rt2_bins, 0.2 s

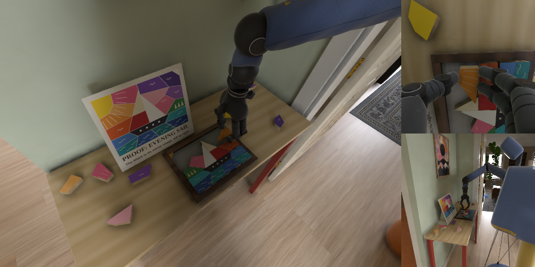R 648 -165 60, 0 0 -100, -96 -29 0, 31, tips 0 -27 177, 15 26 178, -15 27 178. Base. Camera 249 84 629, 57 -21 -80, -26 -96 7

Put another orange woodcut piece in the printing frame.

0 127 126 126 128 128 132 228 128 128 128 128 128 128 128 128 128 128 128 128
